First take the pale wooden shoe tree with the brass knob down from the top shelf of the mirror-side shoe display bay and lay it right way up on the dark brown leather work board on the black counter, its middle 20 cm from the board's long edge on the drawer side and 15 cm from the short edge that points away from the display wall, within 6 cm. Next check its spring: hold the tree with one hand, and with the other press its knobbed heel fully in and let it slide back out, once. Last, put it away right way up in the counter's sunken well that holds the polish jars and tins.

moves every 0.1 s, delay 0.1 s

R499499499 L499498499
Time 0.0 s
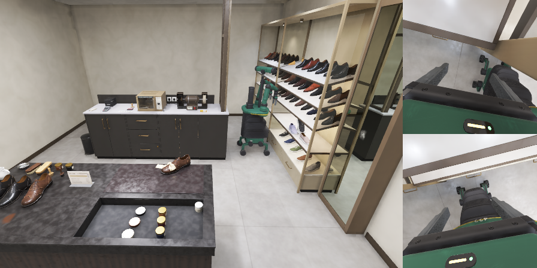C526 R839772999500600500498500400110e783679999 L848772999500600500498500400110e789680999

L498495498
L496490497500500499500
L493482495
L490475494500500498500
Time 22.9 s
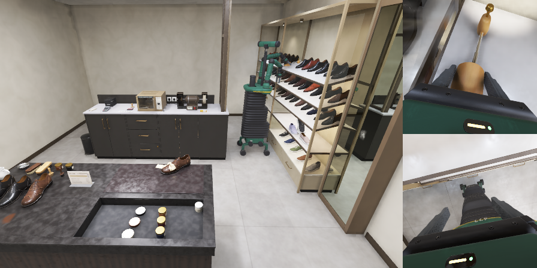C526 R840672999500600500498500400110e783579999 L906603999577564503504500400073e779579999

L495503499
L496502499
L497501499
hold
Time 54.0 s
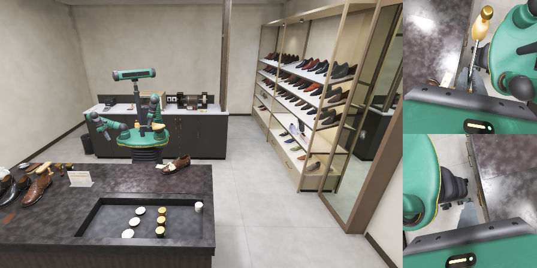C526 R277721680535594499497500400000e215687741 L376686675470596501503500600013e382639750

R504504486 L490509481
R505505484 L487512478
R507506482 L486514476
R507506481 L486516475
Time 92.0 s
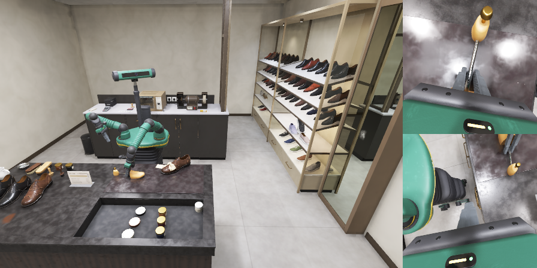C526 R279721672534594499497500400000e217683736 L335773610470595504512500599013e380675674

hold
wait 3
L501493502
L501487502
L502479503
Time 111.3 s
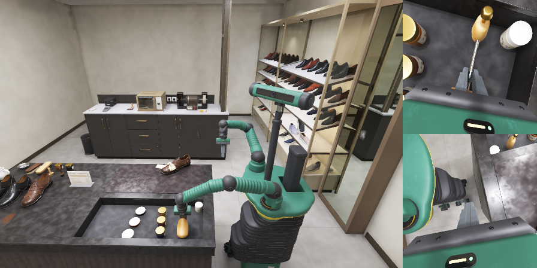C526 R544721601499594466400500502000e608683663 L469787501501595530600499498013e541691480

L501503499
L501501499
L501501500
hold
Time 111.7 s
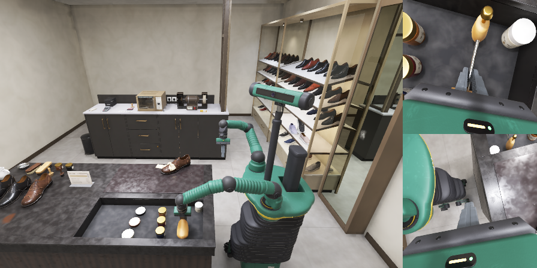C526 R544721601499594466400500502000e608683663 L469789501502595530600499498013e540693480

L501500499
hold
L501500499
hold
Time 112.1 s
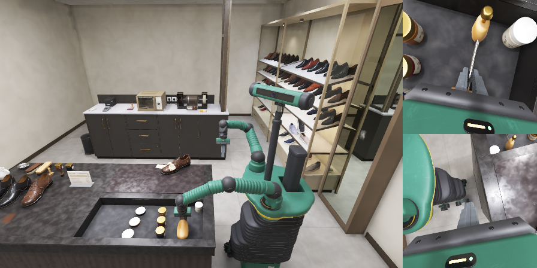C526 R544721601499594466400500502000e608683663 L469790500502595530600499498013e540693480

L501499500
L502499500
L502500499
L501500499
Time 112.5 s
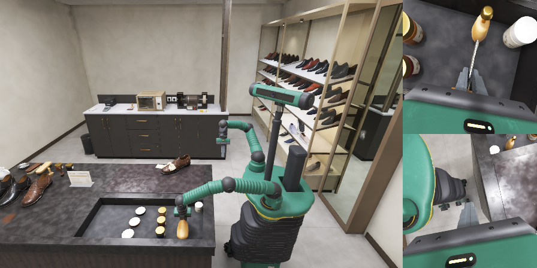C526 R544721601499594466400500502000e608683663 L469791501501595530600499498013e540694480

L501500499
L502500499
L502500499
L502499499
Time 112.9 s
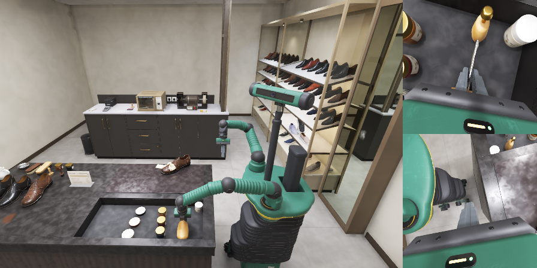C526 R544721601499594466400500502000e608683663 L469792500502595530600499498013e540694480

L502499499
L501500500
L501500500
L501500500
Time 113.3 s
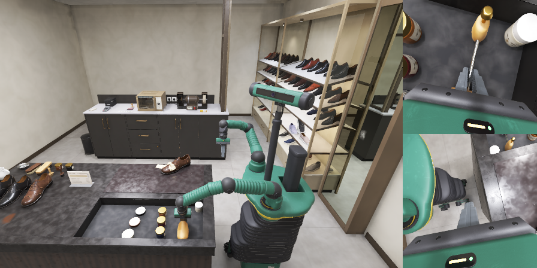C526 R544721601499594466400500502000e608683663 L469793501502595530600499498013e540695480

L501500499
L501500499
L502500499
hold
L501498499
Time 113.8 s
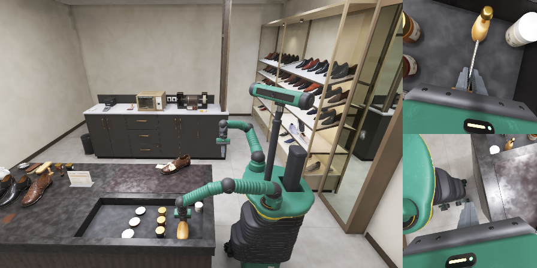C526 R545721601499594466400500502000e608683663 L469794501501595530600499498013e540695480

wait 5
L502499499500500500540
L502499499500500500540
L501499499500500500540
L501499500500500500528
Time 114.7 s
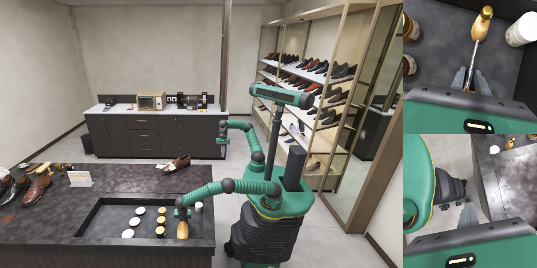C526 R545721601499594466400500502000e608683663 L469794500501595530600499498040e540696480

hold
hold
L501498499
hold
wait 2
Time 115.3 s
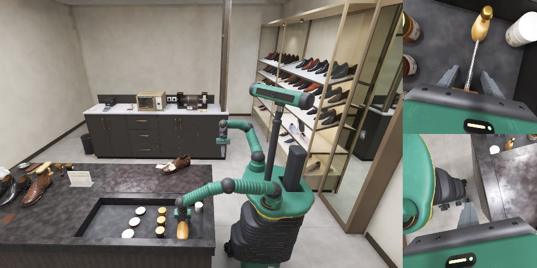C526 R545721601499594466400500502000e608683663 L469794500502596530600499498060e540696480

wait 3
L502493499
L502487499
L502479500
L501472500
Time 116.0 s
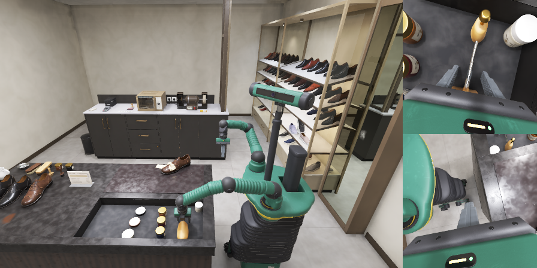C526 R544721601499594466400500502000e608683663 L469791500501596530600499498060e540694480

L501467499
L502464499
L502463500
L501464500
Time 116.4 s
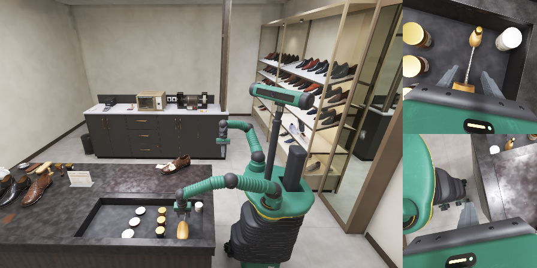C526 R544721601499594466400500502000e608683663 L470776500501596530600499498060e543687481

L502465498
R501498499500500500540 L505467495501501500540
R501498499500500500540 L508467492501500500540
R501499499500500500540 L510467490500500500540
